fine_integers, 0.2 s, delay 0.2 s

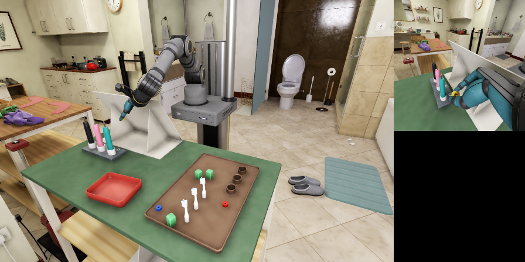R 553 -38 224, 41 -49 -77, -77 -64 0, 6, tips 13 25 105, 13 51 106, 6 37 55. Base. Camera 1039 601 507, -77 -47 -43, -51 86 -4
55316,-3752,22403,24535,-11558,8891,617,1333,2492,10451,1297,5052,10587,573,3686,5525,0,0,0

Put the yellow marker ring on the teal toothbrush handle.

54846,-14616,21588,23602,-12788,8579,0,1386,3016,10338,1377,4501,10442,570,3689,5541,0,-2,0
